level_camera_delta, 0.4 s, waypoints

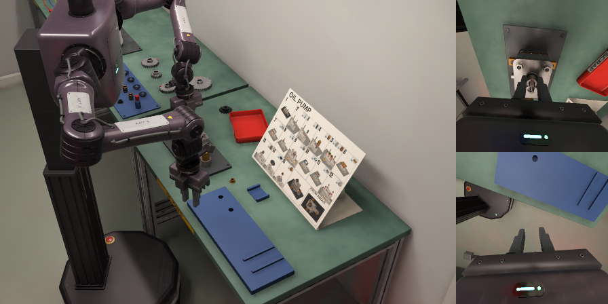R -112 1085 1102, 0 100 0, 82 0 -58, 29. L -147 1163 1578, 8 99 -15, 87 0 49, 20. Base. Camera 1256, 0 63 77, 100 0 0

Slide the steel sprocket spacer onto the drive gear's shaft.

R500500500 L499502500500500500510 B500500500
